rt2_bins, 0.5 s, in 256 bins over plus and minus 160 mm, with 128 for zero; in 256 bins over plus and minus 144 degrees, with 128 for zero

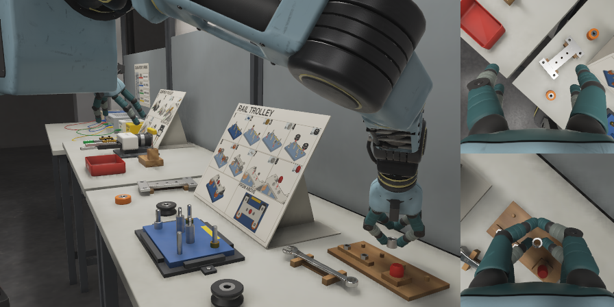R 527 -354 64, 47 21 -86, 42 -91 0, 0, tips 19 -5 130, 19 7 130, -19 14 130, -19 -14 131. L 400 424 229, 42 20 -88, 42 -91 0, 112, tips 19 66 131, 19 -66 131, -19 -66 131, -19 66 131. Base. Camera -180 -676 353, 67 72 -19, 73 -68 0

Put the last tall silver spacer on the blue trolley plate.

0 65 189 144 128 128 151 255 128 128 128 128 128 128 128 128 128 128 128 128 128 128 128 128 128 128 0 128 128 128 128 128 128 128 128 128 128 128 128 128 128 128
